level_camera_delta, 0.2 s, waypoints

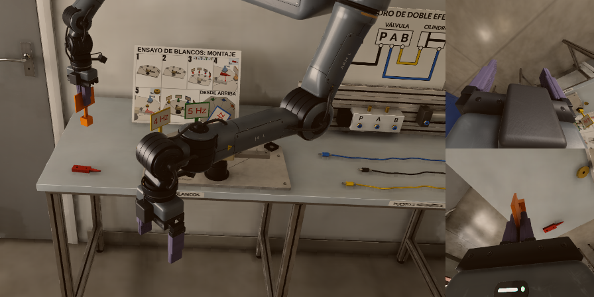R -425 765 1496, 0 100 0, 88 0 -47, 9. L -80 683 730, 0 100 0, -67 0 74, 94. Base. Camera 925, 4 53 85, 100 -7 0

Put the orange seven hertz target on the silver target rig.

R539499468500492500495 L500500500 B500500500
